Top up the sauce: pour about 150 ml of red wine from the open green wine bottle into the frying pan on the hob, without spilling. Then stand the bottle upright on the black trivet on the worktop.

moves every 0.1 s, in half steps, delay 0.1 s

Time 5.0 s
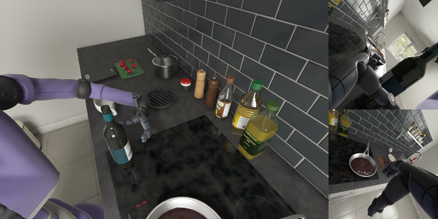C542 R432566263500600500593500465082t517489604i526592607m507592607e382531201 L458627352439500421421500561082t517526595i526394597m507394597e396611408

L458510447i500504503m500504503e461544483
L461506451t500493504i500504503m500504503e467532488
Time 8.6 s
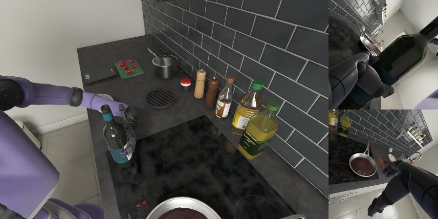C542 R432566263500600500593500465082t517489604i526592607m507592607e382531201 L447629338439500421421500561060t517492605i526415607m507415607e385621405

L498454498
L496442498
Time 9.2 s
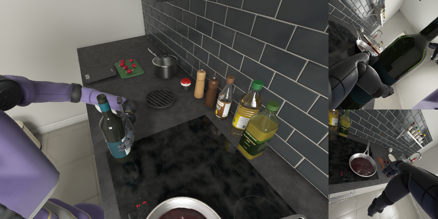C542 R432566263500600500593500465082t517489604i526592607m507592607e382531201 L447619338439500421421499561060t516492605i526415607m507415607e385617408

L496494498
hold
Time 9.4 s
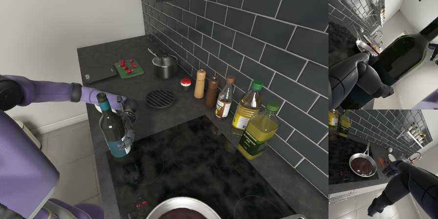C542 R432566263500600500593500465082t517489604i526592607m507592607e382531201 L448618338439500421421499561060t516492605i526415607m507415607e385617408

L496492498
L502486498500498496500
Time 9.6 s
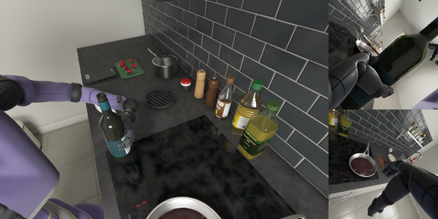C542 R432566263500600500593500465082t517489604i526592607m507592607e382531201 L448618338439500421421500561060t516492605i526415607m507415607e385617408

L510478497501498492500
L525470490503496488500
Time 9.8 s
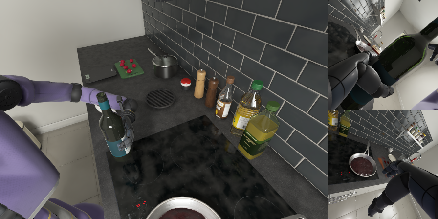C542 R432566263500600500593500465082t517489604i526592607m507592607e382531201 L448618338439500421421500561060t516492605i526415607m507415607e385617408

L541462485507492482500
L560460480510486477500
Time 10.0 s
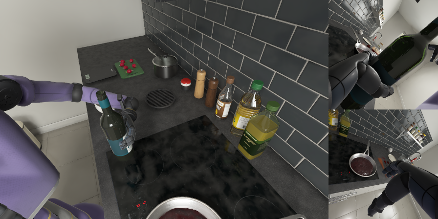C542 R432566264500600500593500465082t517489604i526592607m507592607e382531201 L451615337440503420420503560060t516492605i526415607m507415607e387616408

L574462475510480471500
L582468472510478471500
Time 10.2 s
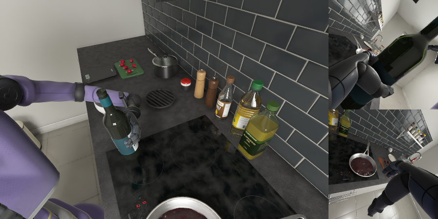C542 R432566263500600500593500465082t517489604i526592607m507592607e382531201 L457612335444510417418507556060t516492605i526415607m507415607e392615407

L586472470512476471500
L588480470514474471500
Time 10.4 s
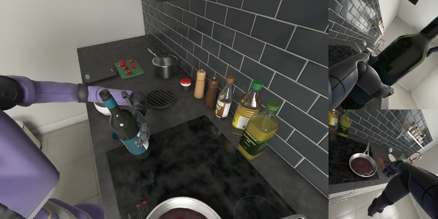C542 R432566263500600500593500465082t517489604i526592607m507592607e382531201 L469609331455521413414516548060t516492605i526415607m507415607e400615402

L588486470516474471500
L586490470516474473500
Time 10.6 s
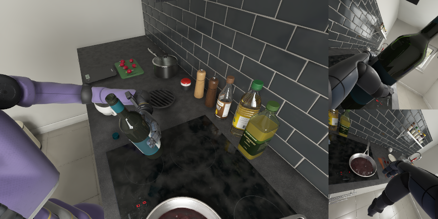C542 R432566263500600500593500465082t517489604i526592607m507592607e382531201 L479607328466529411412522541060t516492605i526415607m507415607e406615399

L586492470516474473500
L586496470520476473500
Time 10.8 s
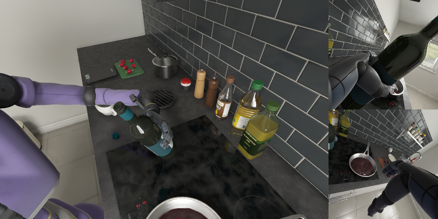C542 R432566263500600500593500465082t517489604i526592607m507592607e382531201 L489607325477537410411529534061t516492605i526415607m507415607e411614395

L586500468522476473500e551486455
L584504470522476473500e549484453
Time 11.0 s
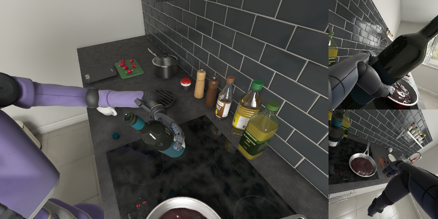C542 R432566263500600500593500464082t517489604i526592607m507592607e382531201 L499608322488545411411535529061t516492605i526415607m507415607e416613390

L580508469524478476500e546486449
L578512469526478476500e544486443
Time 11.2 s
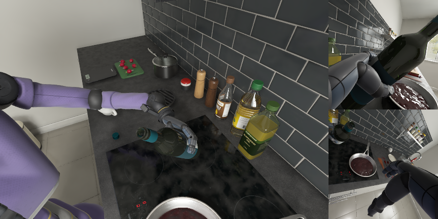C542 R432566263500600500593500464082t517489604i526592607m507592607e382531201 L506609320497550414411539525061t517492605i526415607m507415607e419612388

L576516469526480474500e542486439
L572520471528484474500e540484437
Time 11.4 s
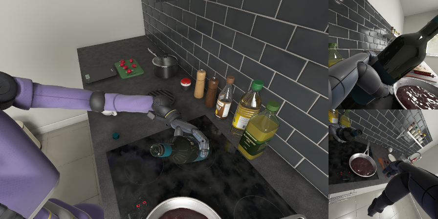C542 R432566263500600500593500465082t517489604i526592607m507592607e382531201 L515611317508557419413544522061t517492605i526415607m507415607e423611382

L566526472530486474500e539484434
L558532476532490474500
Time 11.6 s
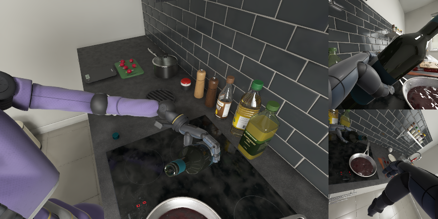C542 R432566263500600500593500465082t517489604i526592607m507592607e382531201 L524614314518564425416550521061t517492605i526415607m507415607e427610376

L550536477534492474500
L537540481534496476500
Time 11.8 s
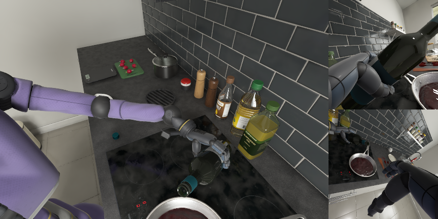C542 R432566263500600500593500465082t517489604i526592607m507592607e382531201 L533620311529571435420555525061t517492605i526415607m507415607e432607366

L525540484532500478500
L515536489525500480500
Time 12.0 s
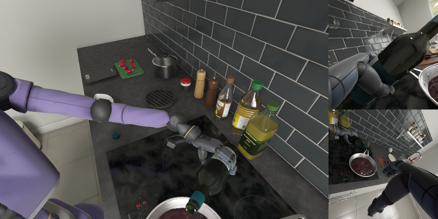C542 R432566263500600500593500465082t517489604i526592607m507592607e382531201 L536624310534574442424558529061t517492605i526415607m507415607e433607363

L505528492521500483500
L498518498515500489500
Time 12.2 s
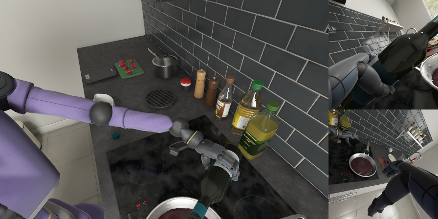C542 R432566263500600500593500465082t517489604i526592607m507592607e382531201 L539629309540577449428560535061t517492605i526415607m507415607e434606358

L494508500511500493500
L494498500
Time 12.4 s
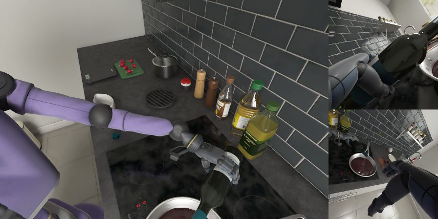C542 R432566263500600500593500465082t517489604i526592607m507592607e382531201 L540632309543578454431561538061t517492605i526416607m507415607e434607356

hold
hold
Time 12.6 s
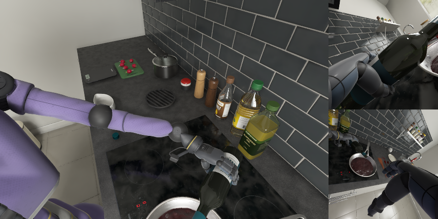C542 R432566263500600500593500465082t517489604i526592607m507592607e382531201 L540633309544578456431561540061t517492605i526416607m507415607e434607356

hold
hold
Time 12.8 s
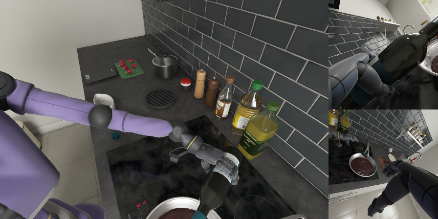C542 R432566263500600500593500465082t517489604i526592607m507592607e382531201 L540633309544578456431561540061t517492605i526416607m507415607e434607356

hold
hold
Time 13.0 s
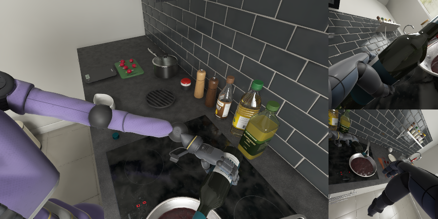C542 R432566263500600500593500465082t517489604i526592607m507592607e382531201 L540633309544578456431561540061t517492605i526416607m507415607e434607356

L492488499
hold
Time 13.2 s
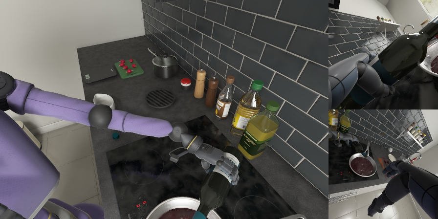C542 R432566263500600500593500465082t517489604i526592607m507592607e382531201 L540633309544578456431561540061t517492605i526416607m507415607e434607356

hold
hold
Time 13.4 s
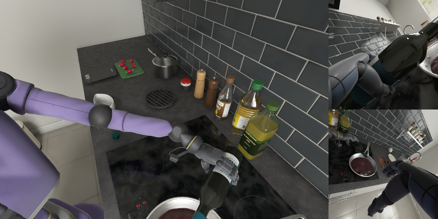C542 R432566263500600500593500465082t517489604i526592607m507592607e382531201 L539632309544578455431561539061t517492605i526416607m507415607e434608357

hold
hold
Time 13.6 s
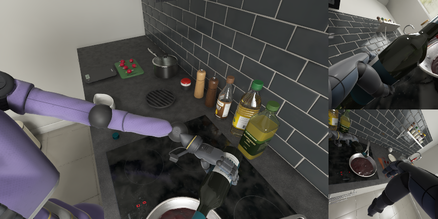C542 R432566263500600500593500465082t517489604i526592607m507592607e382531201 L539632309544578456431561539061t517492605i526416607m507415607e434608357

hold
hold
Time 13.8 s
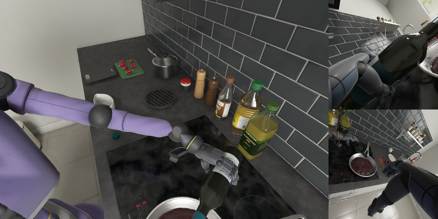C542 R432566263500600500593500465082t517489604i526592607m507592607e382531201 L539632309544578456431561539061t517492605i526416607m507415607e434608357

hold
hold
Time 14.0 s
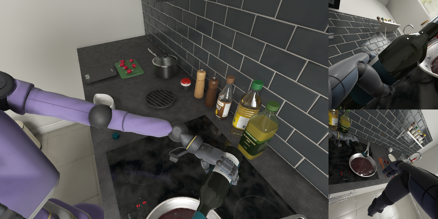C542 R432566263500600500593500465082t517489604i526592607m507592607e382531201 L539632309544578456431561539061t517492605i526416607m507415607e434608357

hold
hold
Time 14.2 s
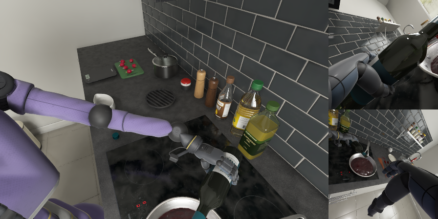C542 R432566263500600500593500465082t517489604i526592607m507592607e382531201 L539632309544578456431561539061t517492605i526416607m507415607e434608357

hold
hold
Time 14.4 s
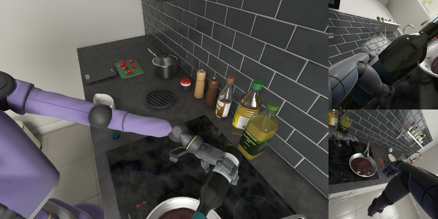C542 R432566263500600500593500465082t517489604i526592607m507592607e382531201 L539632309544578456431561539061t517492605i526416607m507415607e434608357

hold
hold
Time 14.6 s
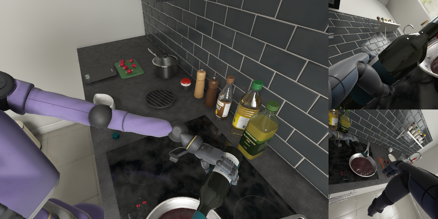C542 R432566263500600500593500465082t517489604i526592607m507592607e382531201 L539632309544578456431561539061t517492605i526416607m507415607e434608357

hold
hold
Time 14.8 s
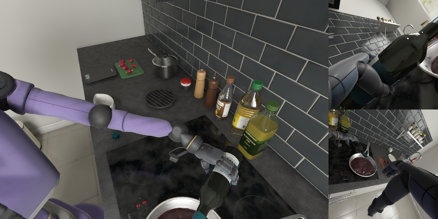C542 R432566263500600500593500465082t517489604i526592607m507592607e382531201 L539632309544578456431561539061t517492605i526416607m507415607e434608357

hold
hold
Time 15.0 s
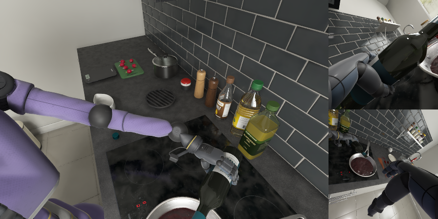C542 R432566263500600500593500465082t517489604i526592607m507592607e382531201 L539632309544578456431561539061t517492605i526416607m507415607e434608357

hold
L496478502506500496500
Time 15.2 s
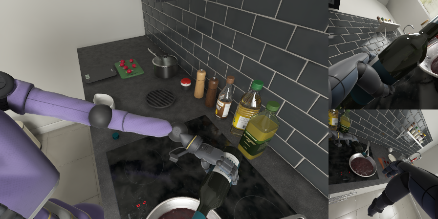C542 R432566263500600500593500465082t517489604i526592607m507592607e382531201 L539632309544578456431561539061t517492605i526416607m507415607e434608357

L498466502513500493500
L498460502513500489500i500527498m500512501
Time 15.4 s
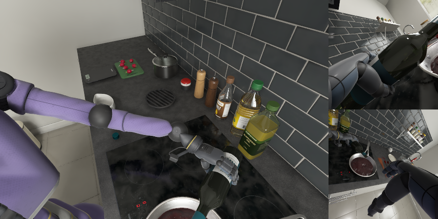C542 R432566263500600500593500465082t517489604i526592607m507592607e382531201 L539632309545578457432561541061t517492605i526416607m507415607e434607357

L494462500513500489500t503457487i500533495m500519499
L494462500515500489500
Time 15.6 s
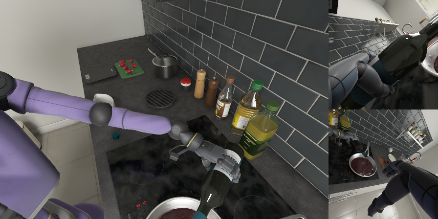C542 R432566263500600500593500465082t517489604i526592607m507592607e382531201 L540628309547579461434561544061t517492605i526415607m507415607e434606359

L494464500513500491500
L494474500508500495500
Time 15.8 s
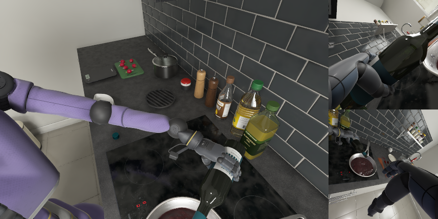C542 R432566263500600500593500465082t517489604i526592607m507592607e382531201 L540625310551579465437561547060t517492605i526417606m507416606e434606361

hold
hold
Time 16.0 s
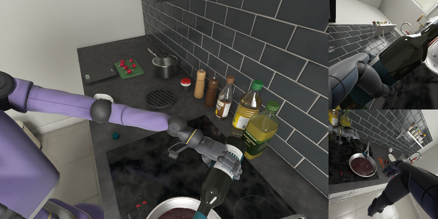C542 R432566263500600500593500465082t517489604i526592607m507592607e382531201 L540623310553579468438561549060t517492605i526417606m507417606e434605362

hold
hold
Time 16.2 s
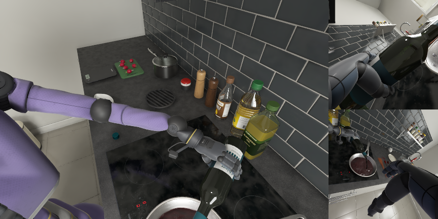C542 R432566263500600500593500465082t517489604i526592607m507592607e382531201 L540623310553579468438561549060t517492605i526417606m507417606e434605362

hold
hold
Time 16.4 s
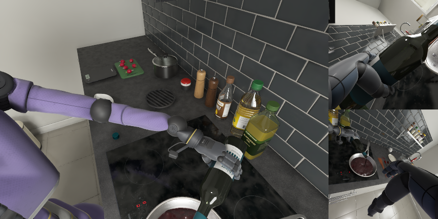C542 R432566263500600500593500464082t517489604i526592607m507592607e382531201 L540623310553579468438561549060t517492605i526417606m507417606e434605362

L494492498
hold
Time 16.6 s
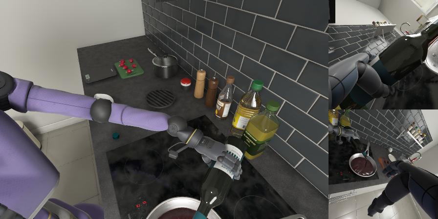C542 R432566263500600500593500465082t517489604i526592607m507592607e382531201 L540623310553579468438561549060t517492605i526417606m507417606e434605362

hold
hold
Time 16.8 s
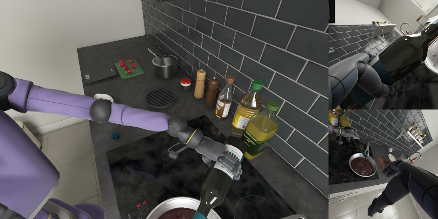C542 R432566263500600500593500465082t517489604i526592607m507592607e382531201 L540623310552579468438561549060t517492605i526417606m507417606e434605362

hold
L494492500
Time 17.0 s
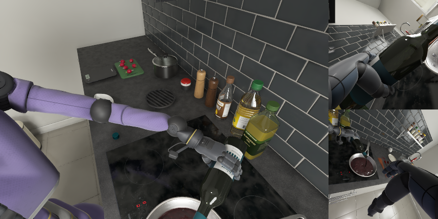C542 R432566263500600500593500465082t517489604i526592607m507592607e382531201 L540623309552579468438561549060t517492605i526417606m507417606e434605362

hold
hold
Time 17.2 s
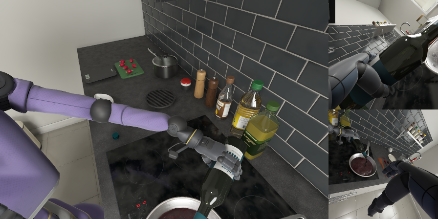C542 R432566263500600500593500465082t517489604i526592607m507592607e382531201 L540623309553579468438561549060t517492605i526417606m507417606e434605362

hold
hold
